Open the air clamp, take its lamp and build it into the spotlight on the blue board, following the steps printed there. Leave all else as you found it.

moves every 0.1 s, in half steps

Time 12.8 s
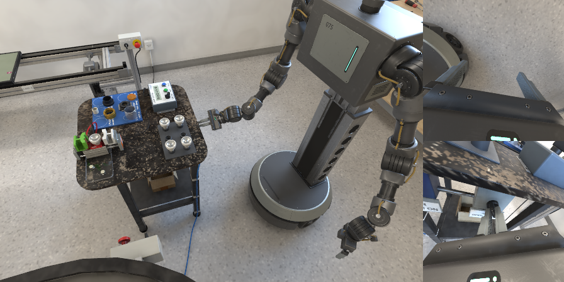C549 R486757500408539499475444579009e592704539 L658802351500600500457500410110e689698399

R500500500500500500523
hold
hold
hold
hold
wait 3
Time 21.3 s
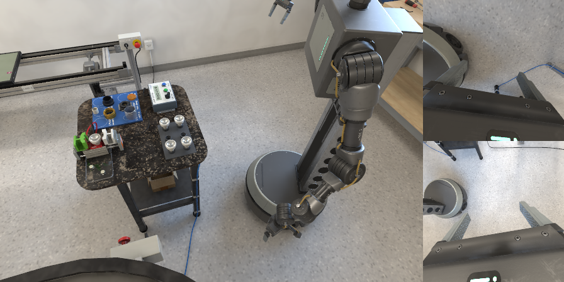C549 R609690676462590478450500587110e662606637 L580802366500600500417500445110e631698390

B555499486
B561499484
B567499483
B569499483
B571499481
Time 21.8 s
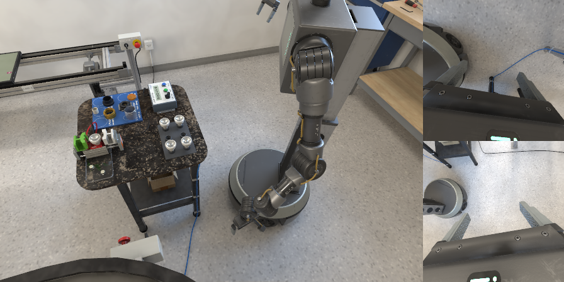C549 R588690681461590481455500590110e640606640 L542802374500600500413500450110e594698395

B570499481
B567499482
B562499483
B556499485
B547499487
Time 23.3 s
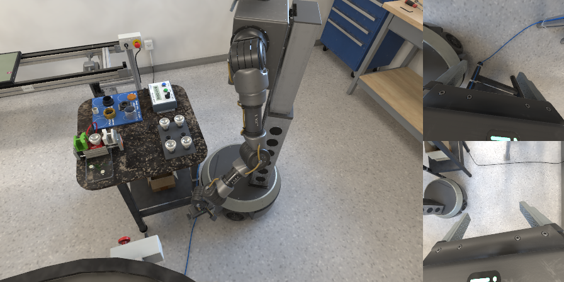C549 R543690691461590480456500590110e595606650 L496802384500600500413500450110e549698405

R501500498 B500500551
B500500558
B500500565
R496500500 B500500571
B500500574
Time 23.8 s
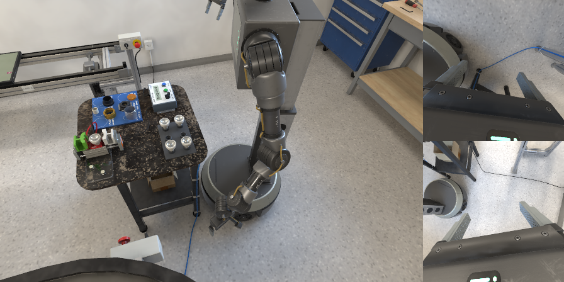C549 R502690683466590472437500578110e561606653 L522802372500600500426500433110e569698405

L503500499 B500500578
B500500582
B500500585
B500500587
B500500587
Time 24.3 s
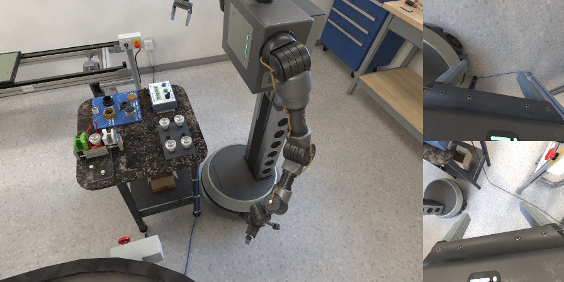C549 R450690657475590464417500556110e515606646 L561802366500600500449500414110e596698411

B500500587
R501498498 B500500588
B500500586
B500500584
B500500581
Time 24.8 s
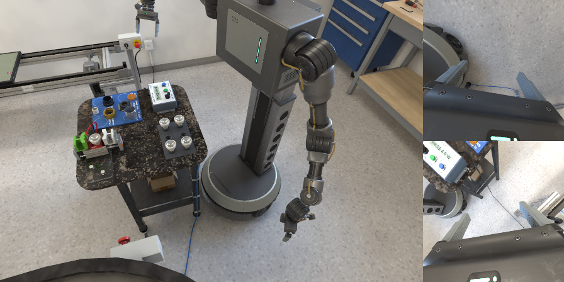C549 R406690615488590458404500528110e471606625 L601802372500600500478500402110e621698426

B500500577
B500500573
B500500568
B500500562
R501500503 B500500556
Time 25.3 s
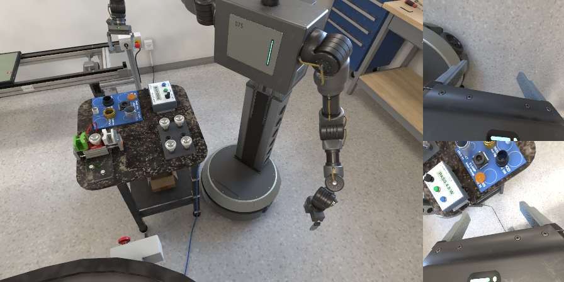C549 R381690571499590456400500503110e442606598 L631802386500600500504500400110e637698443

B500500549
L498500499 B500500542
B500500535
R501500503 B500500527
B500500519
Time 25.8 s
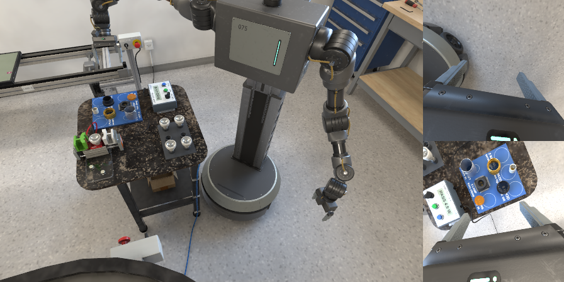C549 R372690545505590456401500488110e428606579 L646802397500600500518500402110e644698454

B500500511
R501498503 L498500499
hold
hold
hold
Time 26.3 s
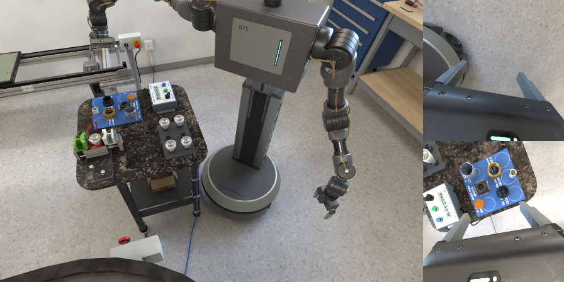C549 R371690541506590456401500486110e427606577 L648802399500600500520500402110e644698456

R494510487503478511493
R487524474505452524480
R480538459509426533500
R475544451512410539468
R471546446512402539500
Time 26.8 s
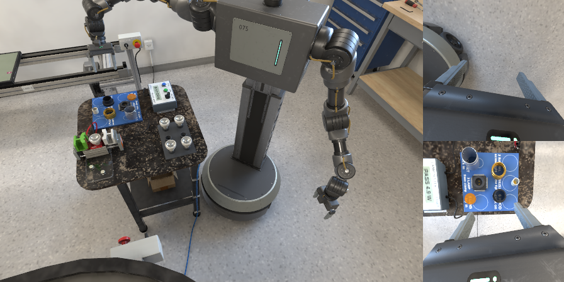C549 R368696535505593464418484446080e422605571 L648802399500600500520500402110e644698456

R473548447512398539485
R473548447512398535500
R473548447513396533488
R471546446514396529500
R473546447515394527495
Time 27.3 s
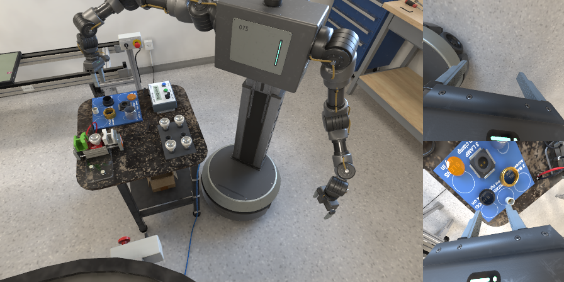C549 R361708522504597478495478403053e412611555 L648802399500600500520500402110e644698456

R473546447515394522500
R473548447516394521500
R473546447516394516500e472536408
R473546450515394513500e476532405
R475538456515398511500
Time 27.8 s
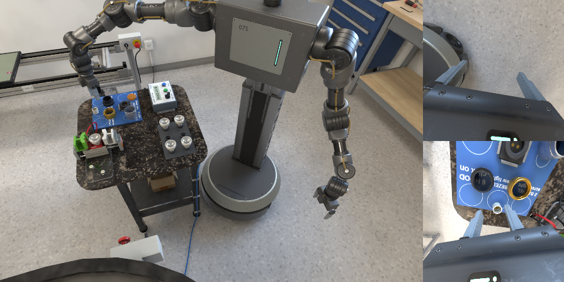C549 R354719509501600492576494435048e405621535 L648802399500600500520500402110e644698456

R482538467515408506500
R486534476510440503500
R490532481
R496522491502496501500
hold
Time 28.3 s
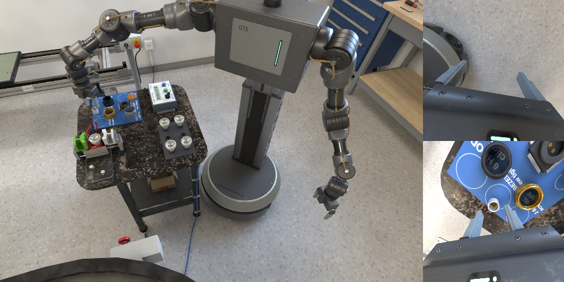C549 R351727503501600500596499473048e403628520 L648802399500600500520500402110e644699456

hold
hold
hold
R500516500
R500532500
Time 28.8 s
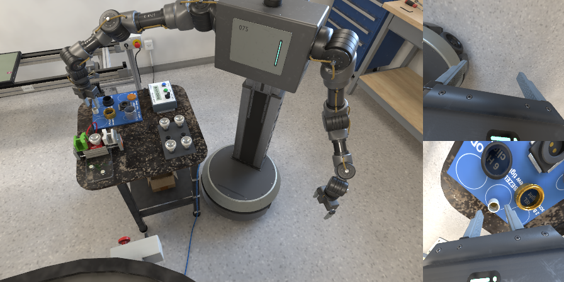C549 R351728503500600500596500472048e403628519 L648802399500600500520500402110e644699456

R502538501
R501530503
R501518503
R502508501
R502500501499500502500
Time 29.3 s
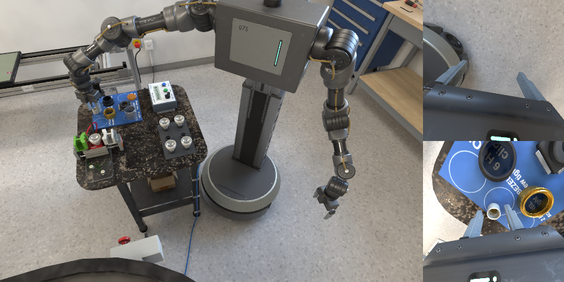C549 R352734504500600500596500472048e404633516 L648802399500600500520500402110e644699456

R500500500499500502460
R499498502500500500460
R501500498500500500460
R500500496500500500472
hold
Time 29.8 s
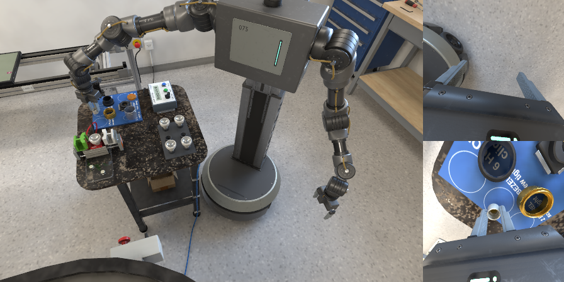C549 R352734504500600500596500472027e404632517 L648802399500600500520500402110e644699456

hold
hold
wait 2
R502478501
R505456503500498500500
R526446510500490500500
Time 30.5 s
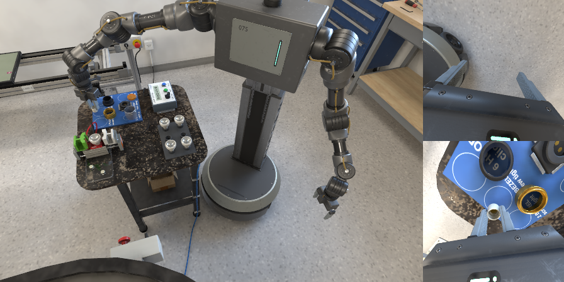C549 R352729504499600500596501473027e404629520 L648802399500600500520500402110e644699456

R552454518500478500500
R579470527500466500500
R595484531498456499500
R607494531499452497500
R607496531499452497500
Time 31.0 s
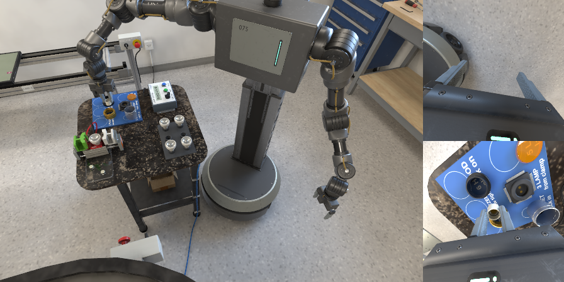C549 R373724510499600500600501505027e407618544 L648802399500600500520500402110e644699456

R597502528499454497500
R581508528499458497500
R558516519501472498500
R536520514500488500500
R518516505
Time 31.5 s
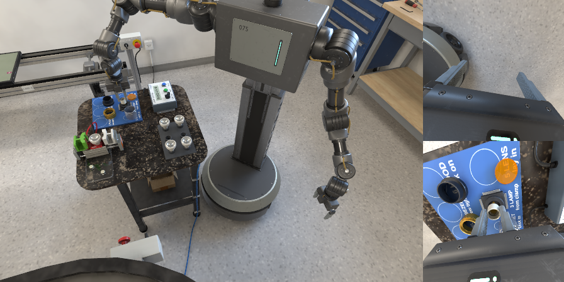C549 R388727515500600500596500529027e411614553 L648802399500600500520500402110e644699456

hold
hold
hold
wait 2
R498500499
R498500496
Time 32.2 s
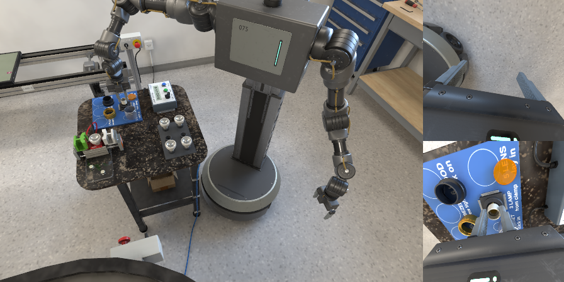C549 R388727515500600500596500529027e411614554 L648802399500600500520500402110e644699456

hold
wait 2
R502500501
R502504501
R502508501
R500510500
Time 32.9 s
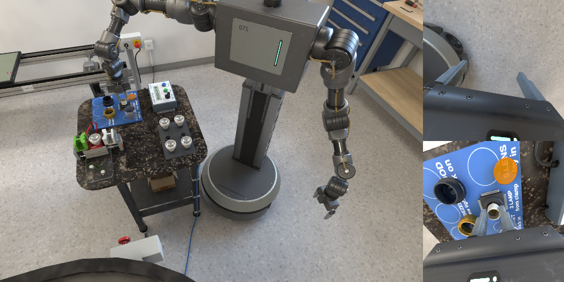C549 R388728515500600500596500529027e411615553 L648802399500600500520500402110e644699456

R500508500
hold
hold
R500506500
R500512500
R500516500
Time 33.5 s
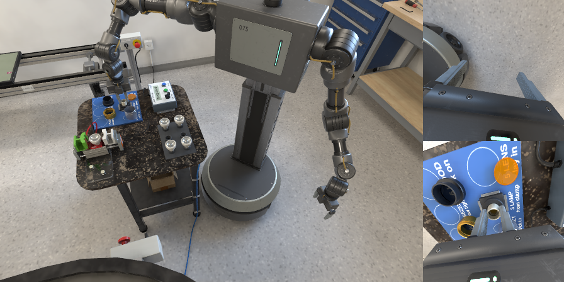C549 R388730515500600500596500529027e410615552 L648802399500600500520500402110e644699456

R501514498
R500508500
R501506498
hold
hold
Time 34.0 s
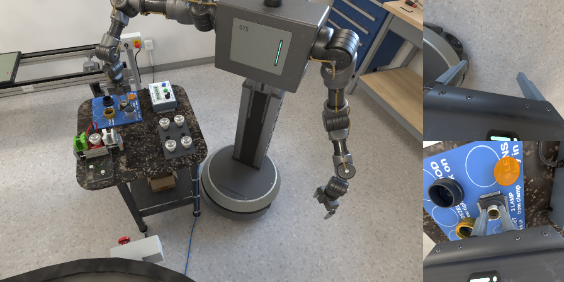C549 R388731515500600500596500529027e410616551 L648802399500600500520500402110e644698456

R500500500
R500496500
R500494500
hold
hold
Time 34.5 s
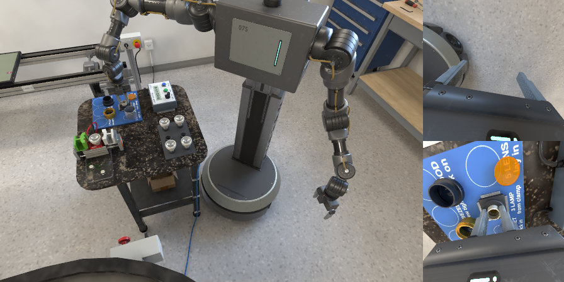C549 R388731515500600500596500529027e410616551 L648802399500600500520500402110e644699456

R502496501
hold
hold
R500500500
R500500500500500500514
R500500500500500500512
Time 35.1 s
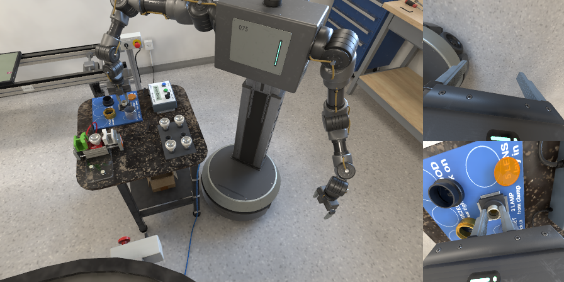C549 R388731515500600500596500529027e410616551 L648802399500600500520500402110e644699456

hold
hold
hold
hold
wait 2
R504478493
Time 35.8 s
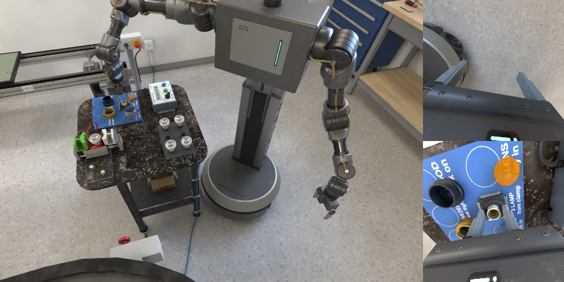C549 R388731515500600500596500529039e410616551 L648802399500600500520500402110e644699456

R511458485500498500528
R525446461500488500500
R542452439501476498536
R548466424501468498500
R547482426500468500500
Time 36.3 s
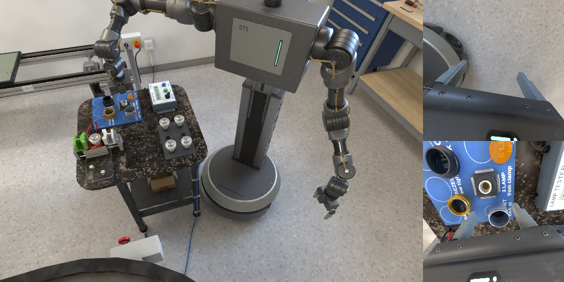C549 R395721505500600500591500541078e410614552 L648802399500600500520500402110e644699456

R536498445500478500500
R524508466
R512510484
hold
hold
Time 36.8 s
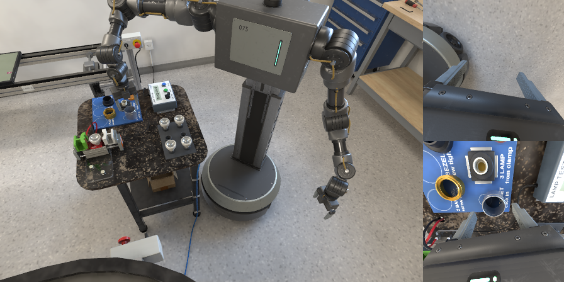C549 R400722497500600500587500549078e408617546 L648802399500600500520500402110e644699456

hold
hold
hold
R502500501
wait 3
R501522503
R501544503
R501556503
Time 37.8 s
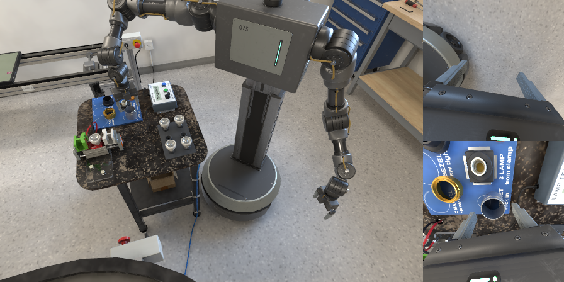C549 R401724497500600500587500549078e408618545 L648802399500600500520500402110e644699456

R499548502
R502528501
R502510501
hold
R500500500500500500460
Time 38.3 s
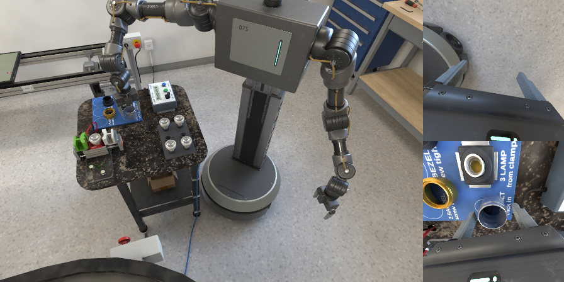C549 R401732497500600500587500549078e407621543 L648802399500600500520500402110e644699456

R500500500500500500460
R500500500500500500460
R500500500500500500460
R500498500500500500490
R500498500500500500490
R500500500500500500490
